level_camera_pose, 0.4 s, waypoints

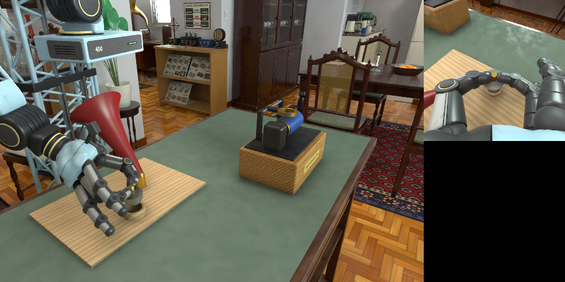R -183 371 547, 85 52 -13, -16 0 -99, 6, tips 0 -16 157, 30 96 176, 0 13 160, -30 101 174. Base. Camera 446, 0 41 91, 100 1 0
R454593387585552487484500401006t500500500i500500500m500500500r500500500 B500500500

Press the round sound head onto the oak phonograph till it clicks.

R469578394584553490487502401000t500512493i500498501m500480488r500496502
